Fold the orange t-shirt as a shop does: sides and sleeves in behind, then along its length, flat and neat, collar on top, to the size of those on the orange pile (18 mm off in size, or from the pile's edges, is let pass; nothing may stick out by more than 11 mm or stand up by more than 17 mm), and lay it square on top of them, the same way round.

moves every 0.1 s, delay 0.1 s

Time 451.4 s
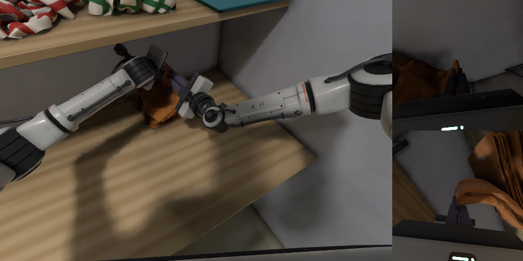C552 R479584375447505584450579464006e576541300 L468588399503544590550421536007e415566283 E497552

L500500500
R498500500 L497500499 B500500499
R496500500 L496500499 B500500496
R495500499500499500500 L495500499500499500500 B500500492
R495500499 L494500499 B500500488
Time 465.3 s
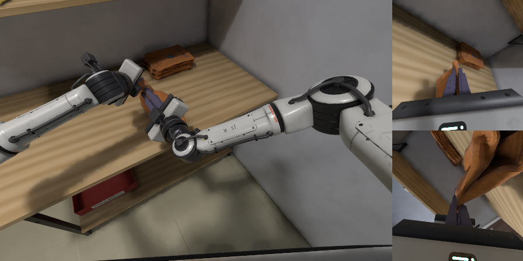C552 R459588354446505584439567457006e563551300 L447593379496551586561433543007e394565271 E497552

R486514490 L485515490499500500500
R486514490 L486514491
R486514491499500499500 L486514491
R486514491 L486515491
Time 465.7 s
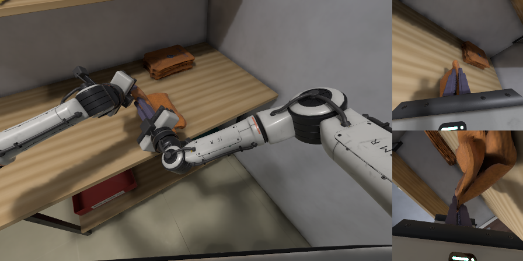C552 R452594350446505584439567457006e556557298 L441599374496552586561433543007e389567265 E497552

R487515491 L486515491499500499500
R487514491 L487515492
R487513491499500499500 L487514492
R488513492 L488514491499500499500
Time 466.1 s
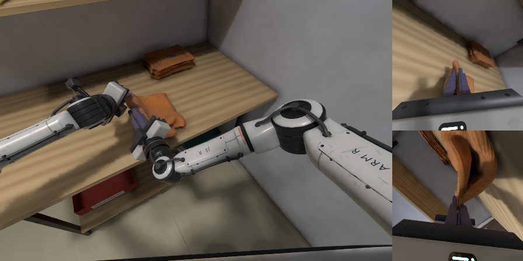C552 R446600346446506584440567456006e549562295 L435606371497552585560433544007e385567259 E497552

R488513492499500499500 L488513492
R489511492 L488512493
R489510492499499498500 L489511493500500499500
R489509493 L489510492
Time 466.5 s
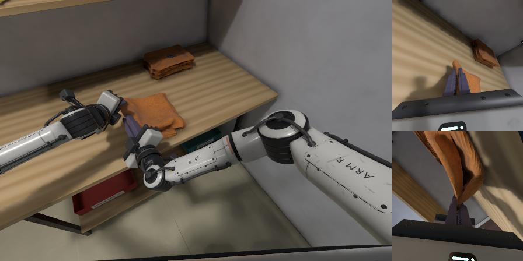C552 R441606343446507584441567456006e544565293 L429611367497553585559432544007e381568254 E497552

R490509493500500499500 L490509493500500499500
R489508493500500499500 L490509493499499498500
R490507494500500498500 L490508494
R491507493 L491508494500500499500
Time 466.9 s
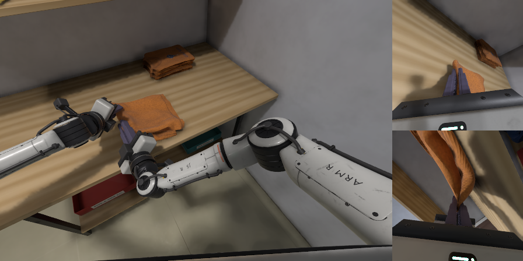C552 R436609340446509584443569456006e539568290 L425616364498553585557431544007e379567250 E497552

R491507494499500498500e494509493 L491507494500500499500
R492505495e496510493 L492506494500500498500
R495503496e498506495 L495504496
hold
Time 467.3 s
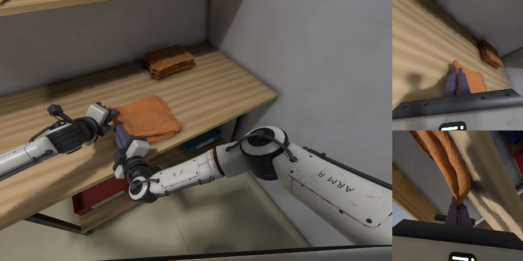C552 R432612337446511584444570455006e536571287 L421618361499553585555430544007e377567246 E497552

hold
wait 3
R500500501 L500500501
L500499502
R500500501
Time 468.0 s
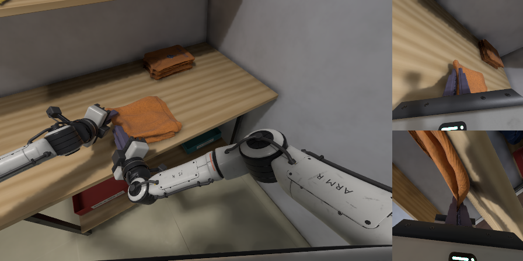C552 R432613337446511583444570455006e535572287 L421619361500553585555429544007e376567245 E497552

L500500500
hold
R500500500501500500526 L500500500500500500529
L500500500
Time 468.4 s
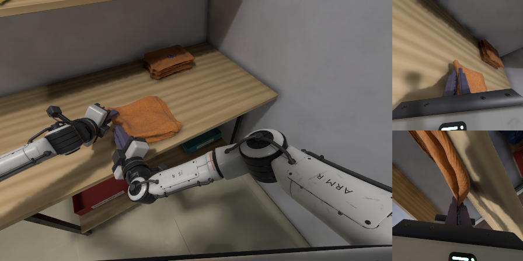C552 R432613337446511584444570455006e535572287 L421619361500553585555429544007e376567246 E497552

hold
hold
hold
hold
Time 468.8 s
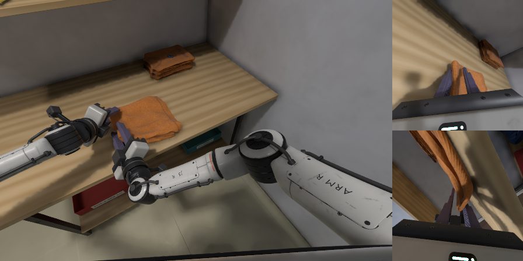C552 R432613337446510584444570456032e535572286 L421619361500553585555429544036e376567246 E497552

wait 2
R500500500499500500500
R498497498498500501500 L498498497498500502500
R495494496497500503500 L495496494496500505500
R494492494496501505500 L493495493495501506500
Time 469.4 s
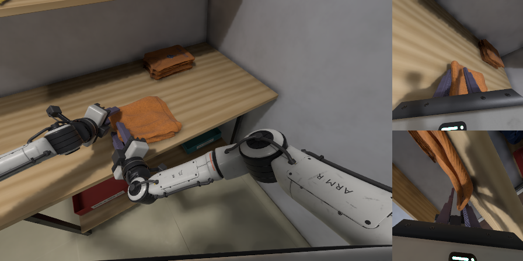C552 R432612337446511583444569455032e535572286 L420619361499554584556431545036e376566246 E497552

R494492494495501506500 L492495494494501505500
R494491495494501506500 L493494494494501505500
R494491495494501505500 L494493494494501506500
R495490495494501505500 L494493494493501506500
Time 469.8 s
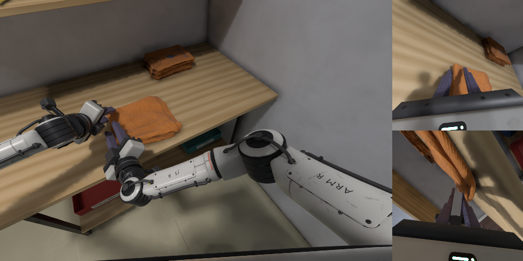C552 R429609334446513583438561450032e535572286 L417616358495560579562439550036e374562246 E497552

R495490495493501505500 L495494494493501505500
R496490495493501505500 L496495494493501505500
R497491495493501505500 L496495494493501505500
R497491496493502505500 L497494494493501504500
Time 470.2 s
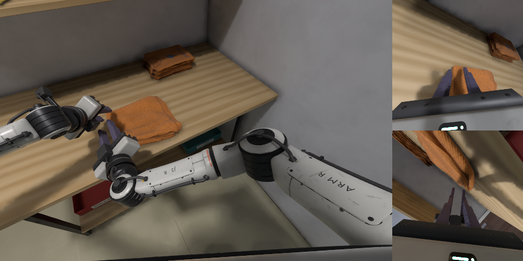C552 R427604332446517583433551446032e534571287 L415614355491568573568450554036e374558248 E497552

R498491496493502505500 L498495494493502504500
R498491495494501504500 L499495494493502504500
R500493497494501503500 L499495495493501503500
R502496496494502502500 L500496496495501502500
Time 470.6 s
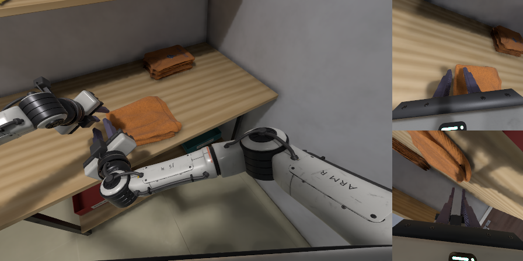C552 R426600330447522582429540443032e535570287 L414611353488574566572461557036e374555250 E497552

R505499495493503500500 L500497497496501502500
R508501494492503499500 L501497496496501502500
R509502493492503498500 L502496496496502502500
R510502492490504498500 L503496495495502502500
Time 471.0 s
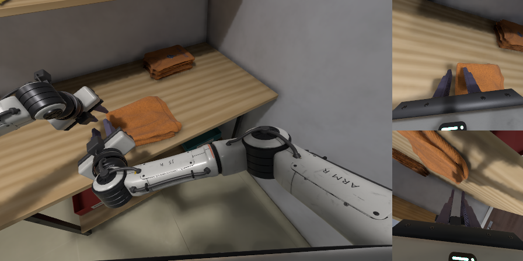C552 R428599328449531581426533441032e535570288 L414610351487579560574467559036e375554252 E497552

R511502491489504498500 L502496495494502502500
R512502490488504498500 L502495495494502503500
R513501489488505498500 L502495495494502503500
R513501488487505498500 L502495494494502503500
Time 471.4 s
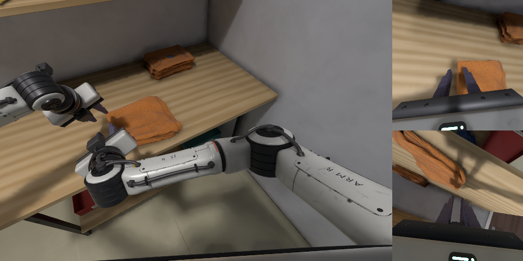C552 R433600324455545577424526441032e537570288 L415608348486583554577475559036e376553255 E497552

R513502487487505498500 L502495493494502502500
R513502487486505498500 L502494494493502502500
R513502487486505498500 L502494494493502503500e504492510
R514502488487505498500 L502494494494502503500
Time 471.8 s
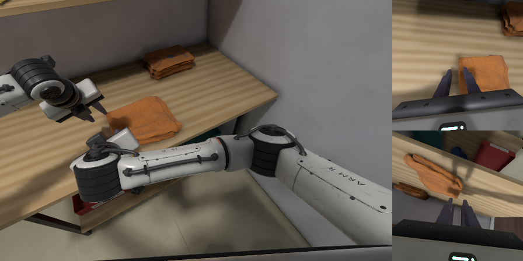C552 R439601318462561570420516442032e537570288 L416605346484587547580483558036e377551258 E497552

R513501488488505498500 L502495494494502503500
R512501489488505498500 L502495494494502503500
R511501489488504498500 L502495494494502502500
R510501490490504498500 L502496495494502502500
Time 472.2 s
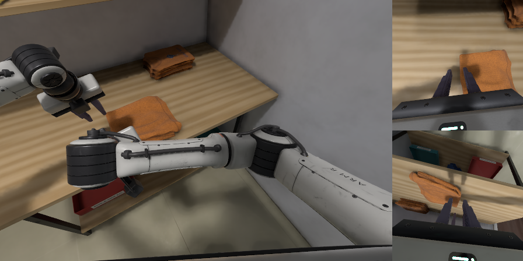C552 R444601313469574559416507446032e537570288 L417603343481590539582492557036e379548262 E497552

R509500491491504498500 L502496496495501502500
R508500492492503499500 L501497496496501502500
R507501493493502499500 L500497497497501501500
hold
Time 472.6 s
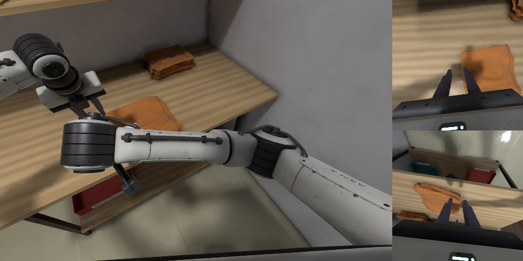C552 R449601309473583549413502450032e537571287 L418601341480592532583499555036e380547264 E497552

R501500499
L500500500
R500500500500501500500
hold
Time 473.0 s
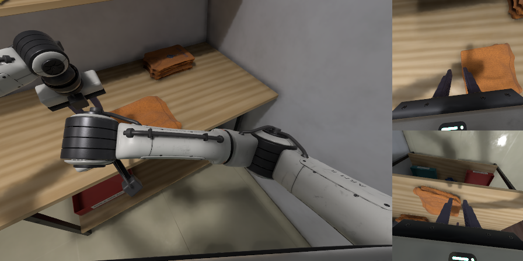C552 R450601308474585547413500451032e537571287 L418600341480593531584500555036e381547265 E497552

R500500500500500500500
R500500500500500500512 L501500500500500500508
R505501500499500499500 L507501501499501500500
R510501500497500499500 L513502502498501500500
R514502501496501499500 L517502502498501499500
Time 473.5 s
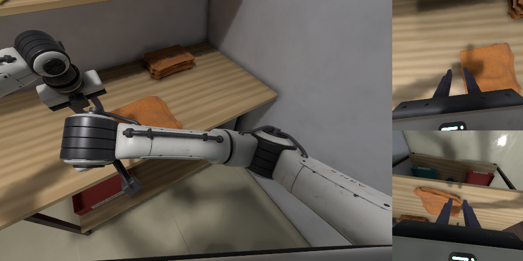C552 R450602308475585546413501451032e537571287 L419601341480593531584500554036e381547266 E497552

R517503501496501498500 L520503503498501499500
R518503500496500497500e513497506 L522503503498501499500
R520503500496501497500e516492509 L524503503497502498500
R522503500495501498500e517494508 L526503504497502498500
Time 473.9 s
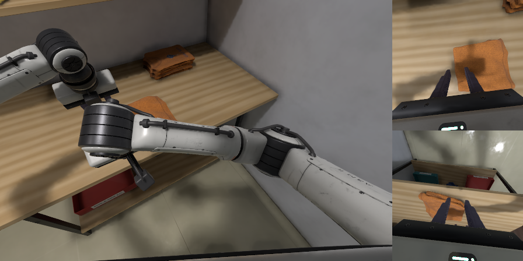C552 R457603308477588541412500452044e542571289 L427602342482594528585501553044e386548271 E497552

R523503500494501497500e518494508 L528504504497502498500
R524503500494501497500e519490509 L530504504497501498500
R524503500494501497500e521487509 L531504504496501498500
R526504500494501497500e522488508 L532504504496502498500
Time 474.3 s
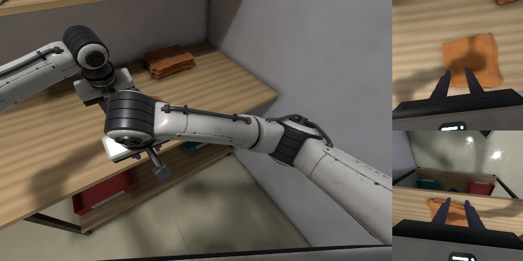C552 R467604308481592534412500453044e550568293 L440603344485596524586501551044e394549278 E497552

R526504500494501497500e523487508 L532504504497503498500
R526504500494501496500e522486507 L532504505497502498500
R526503500493501496500e520491504 L532503505496502498500
R526504500493501497500e521491503 L532504504496502497500
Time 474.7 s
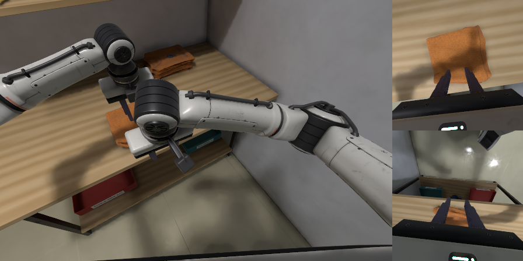C552 R479606308486595527411500455044e560562296 L454605346488598518588501548044e405550285 E497552

R526503500494501497500e522489503 L531504504497502497500
R524503500494501497500e519493501 L530504504497502498500
R523503500494501497500e517498499 L529504504497502498500
R522503500495501497500e515498499 L527503503498502498500
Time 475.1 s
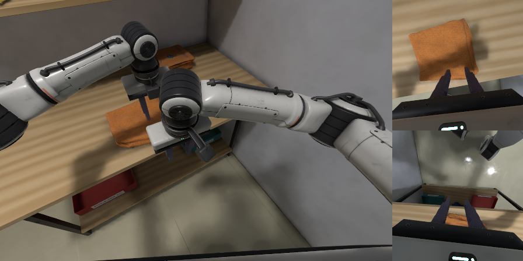C552 R490607308491598518410499456044e569559297 L467607347492599513589501545044e417550290 E497552

R521503500495501497500 L525502503498501498500
R519502500496500497500e514493500 L522502503498501498500
R517502500496501498500e513488501 L521503503498501499500
R514502500496501498500e512492500 L518502503498501499500
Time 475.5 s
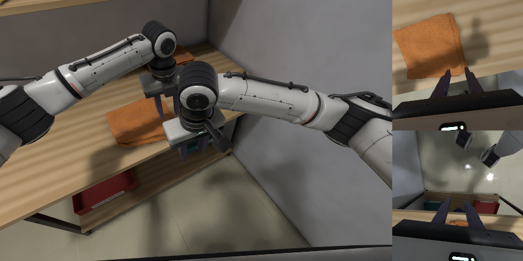C552 R499608308495599511410500457044e576557297 L478608349495600509590501543044e426550292 E497552

R512501500497500499500 L515502502498501499500
R507501500498500499500 L508501502
hold
L500500500
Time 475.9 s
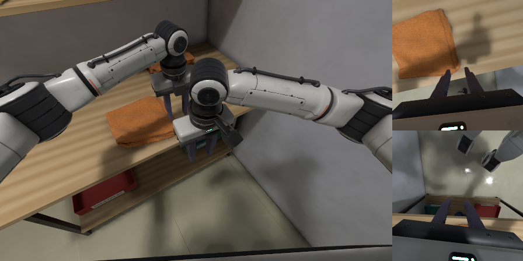C552 R504609308497600506409500458044e580555296 L485609350496600506591501542044e433549294 E497552

hold
hold
hold
B504500502
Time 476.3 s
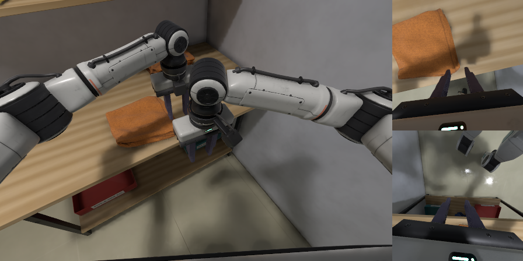C552 R504609308497600506409500458044e580555296 L485609350496600506591501542044e434549294 E497552

B515500506
R500500500 B529500512
B543501518
B552501523
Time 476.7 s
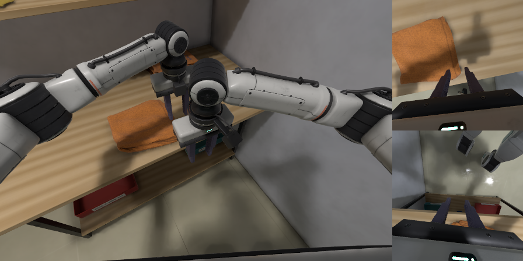C552 R504609308497600506409500458044e580555294 L485609350496600506591501542044e434549292 E497552

L499501501 B557501525
L499500500 B557501525
B553501523
B544501519
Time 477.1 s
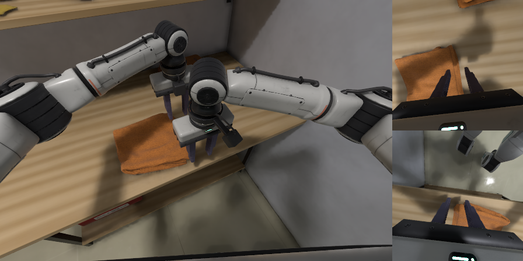C552 R504609307497600506409500458044e581555292 L485609349496600506591501542044e434549291 E497552

L501499499 B531501514
B516501508
hold
hold
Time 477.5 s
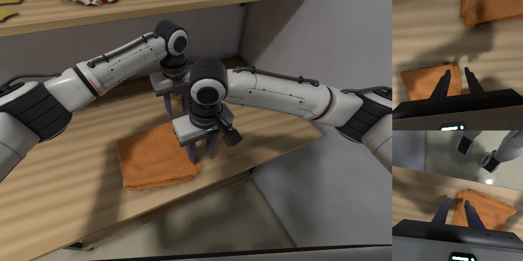C552 R504609307497600506409500458044e580555296 L485609349497600506591501542044e434549293 E497552

hold
hold
hold
hold
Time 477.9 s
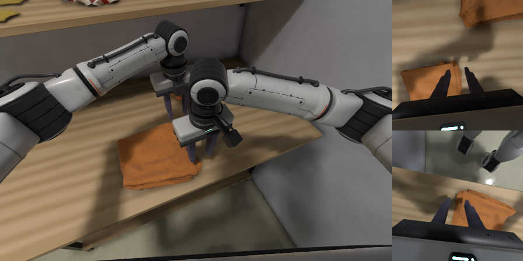C552 R504609308497600506409500458044e580555296 L485609350496600506591501542044e433549293 E497552

R500504500499500500500 L500504500499500500503
R500509500498500501500 L499509501499500501500
R499513500497500501500 L499513502498500501500
R500514500496500501500 L498514502498500501500
R499515500496500501500 L498514501498500501500
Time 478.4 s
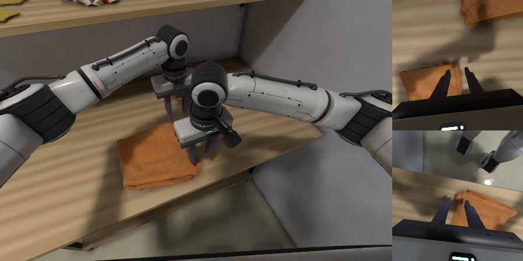C552 R504612308496600503409498458044e580557296 L484612350495600504591502542047e435550293 E497552

R499515500496500501500 L498515501498499501500
R500515499 L499515500498500501500
R500514499 L499514500
R499513499 L499512500
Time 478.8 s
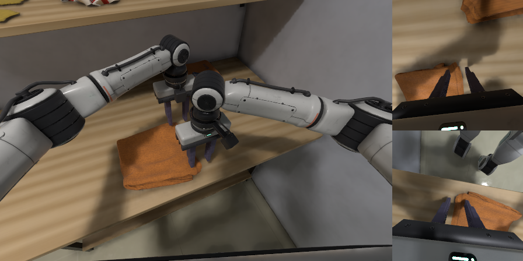C552 R504619307495600498409495458044e580560295 L484619350494600501590505542047e438552293 E497552

R498511499 L498511500
R498509499 L498510499
R498507500 L498507499
L499503500
